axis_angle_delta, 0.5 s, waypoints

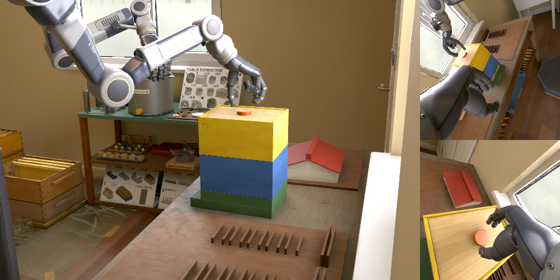R 611 -16 314, 0 0 -100, 100 8 0, 54, tips 15 12 125, 24 81 125, 6 81 125, -10 41 66, -21 39 60. L 401 315 349, 0 -1 -100, -23 97 -1, 33, tips 15 -23 125, 21 -71 125, 4 -71 125, -12 -71 121, -27 -73 109. Base. Camera 159 -1316 605, 25 93 -28, 96 -26 -2

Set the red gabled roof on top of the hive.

right position: -3.0 -2.0 3.1; rotation: 0.14 -0.44 0.89 4.6; gripper: 5.4; thumb: 0.0 0.0 0.0; index: 0.0 0.0 0.0; middle: 0.0 0.0 0.0; ring: 0.0 0.0 0.0; little: 0.0 0.0 0.0
left position: 2.1 1.2 -1.1; rotation: 0.02 0.00 1.00 14.7; gripper: 3.3; thumb: 0.0 0.0 0.0; index: 0.0 0.0 -0.1; middle: 0.0 0.0 0.0; ring: 0.0 0.0 0.0; little: 0.0 0.0 0.0
base: 0.0 0.0 0.0
